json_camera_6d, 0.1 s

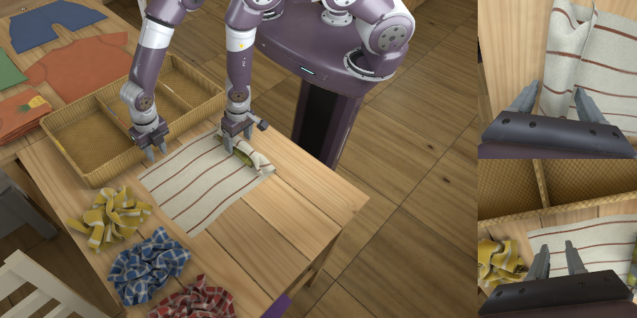R -246 -18 965, 1 61 79, 72 -55 42, 32. L -2 -55 1035, 0 61 79, -73 54 -41, 71. Base. Camera 831, -1 -61 -79
{"right": {"position": [-0.246, -0.018, 0.965], "rotation": [-0.693, -0.569, 0.443, 0.721, -0.553, 0.417], "gripper": 0.032}, "left": {"position": [-0.002, -0.055, 1.035], "rotation": [0.683, 0.579, -0.446, -0.731, 0.544, -0.412], "gripper": 0.071}, "base": [0.000, 0.000, 0.000]}

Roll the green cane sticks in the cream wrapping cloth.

{"right": {"position": [-0.245, -0.018, 0.965], "rotation": [-0.693, -0.569, 0.443, 0.721, -0.553, 0.417], "gripper": 0.032}, "left": {"position": [-0.004, -0.065, 1.013], "rotation": [0.683, 0.578, -0.447, -0.731, 0.545, -0.411], "gripper": 0.071}, "base": [0.000, 0.000, 0.000]}
